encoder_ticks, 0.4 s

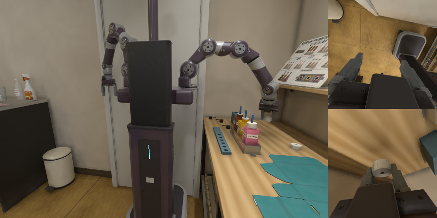R joints 94 41 42 62 52 33 70, 125 -688 116, 42 -23 -88, 47 89 -1, 43. L joints 61 0 38 113 0 29 -61, 198 442 232, 0 0 -100, 0 -100 0, 94. Torso joints 769. Base. Camera -907 -223 394, 95 19 -23, 19 -98 -1
3113,2513,2529,2756,2643,2422,2839,43,2747,2053,2479,3329,2046,2378,1351,94,769,0,0,2048

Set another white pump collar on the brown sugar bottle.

3161,2408,2531,2834,2530,2552,2727,30,2748,2054,2478,3328,2047,2379,1349,94,769,0,0,2048
